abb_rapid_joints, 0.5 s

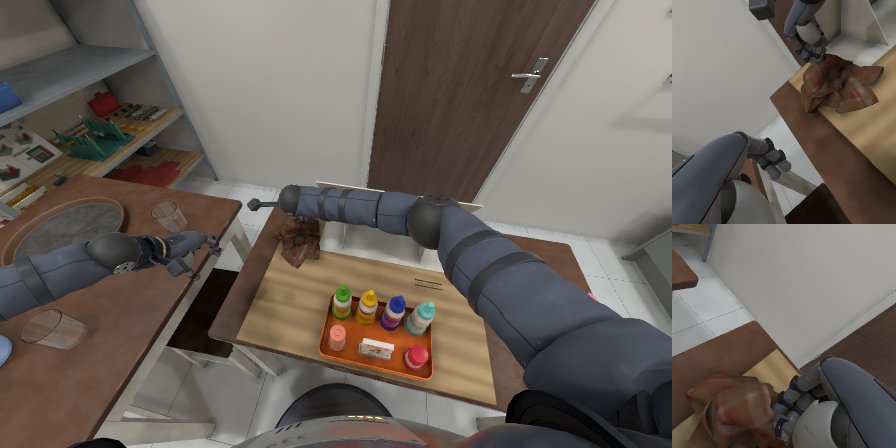R joints 70 -1 -95 58 38 -62 76, 642 68 106, 0 0 -100, 100 -1 0, 0, tips 15 47 121, 21 58 126, 4 53 123, -12 52 122, -28 54 110. L joints 66 75 -91 115 53 -37 33, 480 301 151, 0 0 -100, -92 39 0, 59, tips 15 -10 125, 24 -84 125, 7 -84 126, -10 -40 66, -22 -39 60. Torso joints 748. Base. Camera 127 -6 704, 63 -6 -77, -9 -100 0
T_ROB_R: MoveAbsJ [70.1,-0.8,-95.2,58.1,38.2,-61.9,76.1], vmax, fine, tool0;
T_ROB_R: g_MoveTo 0.0;
T_ROB_R: Set_thumb [15.4,46.9,120.9];
T_ROB_R: Set_index [21.0,58.3,125.7];
T_ROB_R: Set_middle [3.9,52.9,123.0];
T_ROB_R: Set_ring [-12.3,51.8,121.9];
T_ROB_R: Set_little [-27.9,54.0,109.5];
T_ROB_L: MoveAbsJ [65.9,75.1,-91.4,115.2,53.0,-37.2,32.7], vmax, fine, tool0;
T_ROB_L: g_MoveTo 59.0;
T_ROB_L: Set_thumb [14.6,-10.0,124.5];
T_ROB_L: Set_index [23.8,-83.9,125.3];
T_ROB_L: Set_middle [6.8,-84.1,125.6];
T_ROB_L: Set_ring [-10.1,-40.0,65.9];
T_ROB_L: Set_little [-21.7,-39.3,59.7];
Set_torso [747.7];
Set_base [0.0,0.0,0.0];

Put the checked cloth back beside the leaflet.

T_ROB_R: MoveAbsJ [65.2,3.9,-97.1,62.7,32.4,-59.7,80.5], vmax, fine, tool0;
T_ROB_R: Set_thumb [17.9,59.5,115.0];
T_ROB_R: Set_index [20.2,45.2,120.4];
T_ROB_R: Set_middle [4.0,52.0,122.6];
T_ROB_L: g_MoveTo 59.4;
T_ROB_L: Set_thumb [14.6,-9.7,124.5];
T_ROB_L: Set_index [23.8,-84.1,125.3];
T_ROB_L: Set_middle [6.8,-84.3,125.7];
T_ROB_L: Set_ring [-10.2,-39.9,65.6];
T_ROB_L: Set_little [-21.5,-39.4,59.8];
Set_base [0.3,0.0,0.0];
